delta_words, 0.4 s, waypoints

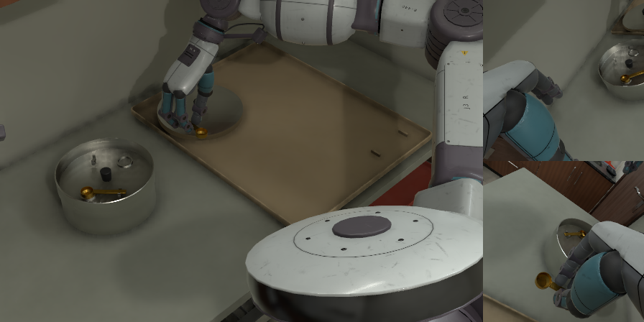R -101 909 1152, 0 100 0, -72 0 -69, 5, tips 22 45 153, 29 71 154, 5 71 154. L -421 783 823, 0 100 0, 25 0 -97, 119, tips 21 14 152, 30 -130 154, 6 -130 154. Base. Camera 1047, 0 66 75, 100 0 0

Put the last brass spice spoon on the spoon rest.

R left 97 down 1 near 27 ccw 27 close 5t501507498i500494498m500498499 L right 0 tipaway 0 B500500500
